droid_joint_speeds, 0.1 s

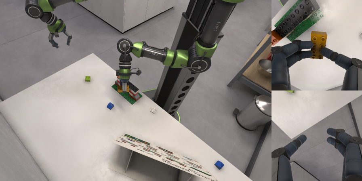R joints 0 51 24 -1 -116 -1, 646 -227 963, -1 0 -100, 100 1 -1, 46, tips 0 -33 146, 12 31 146, -12 31 146. L joints -29 -11 105 -40 -103 -81, 372 139 907, 1 0 -100, 24 97 0, 15, tips 0 16 129, 12 -16 131, -12 -15 131. Torso joints 776. Base. Camera 567 662 1629, -28 -54 -80, -94 33 11

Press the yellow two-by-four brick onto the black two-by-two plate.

[0.00, 0.01, -0.01, 0.00, 0.01, 0.00, 0.63, 0.000, 0.000, 0.000, 0.000, 0.000, 0.000, 0.000, 0.000, 0.000, -0.55, -0.26, 0.22, 0.02, 0.58, -0.66, 1.00, 0.000, 0.000, 0.000, 0.000, 0.000, 0.000, 0.000, 0.000, 0.000, 0.000, 0.000, 0.000, 0.00]
